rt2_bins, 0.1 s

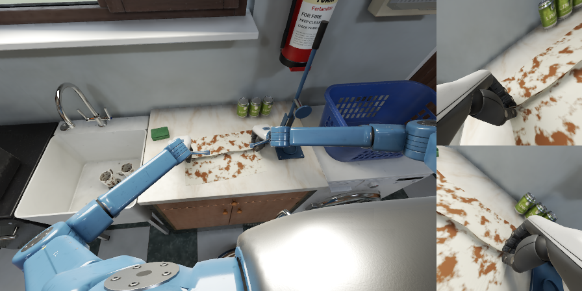R 691 -74 921, -1 1 -100, 100 9 -1, 0, tips 21 54 176, 31 74 177, 6 73 178, -18 70 173, -39 73 155. L 655 291 922, -1 0 -100, -100 -8 1, 0, tips 21 -54 177, 30 -73 179, 6 -72 178, -18 -70 173, -39 -73 155. Camera 122 185 1791, 56 -5 -82, -9 -100 0

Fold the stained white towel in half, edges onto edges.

0 128 128 128 128 128 128 255 128 128 128 128 128 128 128 128 128 128 128 128 128 128 128 128 128 128 128 128 128 255 128 128 128 128 128 128 128 128 128 128 128 128 128 128 128
